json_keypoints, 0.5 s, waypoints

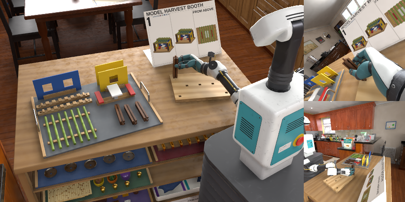R 703 -128 103, 48 86 -19, 88 -47 9, 15, tips 15 30 124, 21 60 126, 4 60 125, -13 59 121, -28 57 109. Base. Camera -509 707 1076, 67 -38 -64, -51 -86 -2
{"arm": {"points": [645.4, -230.5, 125.5, 687.3, -119.4, 101.0, 718.2, -135.9, 104.2], "thumb": [14.9, 29.8, 124.2], "index": [20.8, 59.8, 125.8], "middle": [3.7, 60.2, 124.7], "ring": [-13.2, 59.0, 121.1], "little": [-28.0, 57.1, 109.1]}, "base": [0.0, 0.0, 0.000]}

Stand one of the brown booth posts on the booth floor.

{"arm": {"points": [645.8, -230.2, 124.9, 694.0, -122.5, 100.5, 711.9, -132.1, 102.3], "thumb": [14.8, 59.6, 112.3], "index": [19.9, 42.3, 118.9], "middle": [3.9, 53.2, 121.9], "ring": [-12.4, 52.7, 118.4], "little": [-27.9, 57.1, 109.1]}}
